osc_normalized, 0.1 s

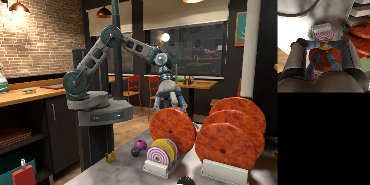R 461 268 133, 49 -11 -87, 85 -15 50, 40, tips 0 -30 157, 30 0 157, 0 29 157, -30 0 157. Base. Camera 1122 -96 382, -93 31 -19, 32 95 -3

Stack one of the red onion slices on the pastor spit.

[0.021, 0.016, -0.062, 0.000, 0.000, 0.000, 0.69, 0.000, 0.000, 0.000, 0.000, 0.000, 0.000, 0.000, 0.000, 0.000, 0.000, 0.000, 0.000, 0.000, 0.000, 0.000]
